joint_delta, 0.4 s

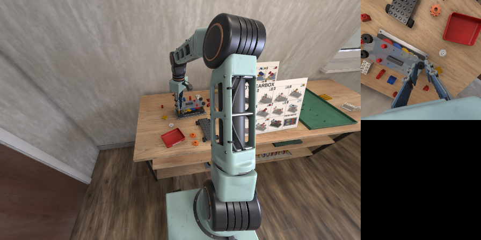R joints 7 34 18 87 -12 61 -36, 572 52 102, -1 -1 -100, -77 64 0, 23. Torso joints 229. Base. Head -8 48. Camera -2 124 604, 66 -9 -74, -14 -99 0

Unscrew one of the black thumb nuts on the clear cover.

R577519617501421510097486 B500500500 E501499
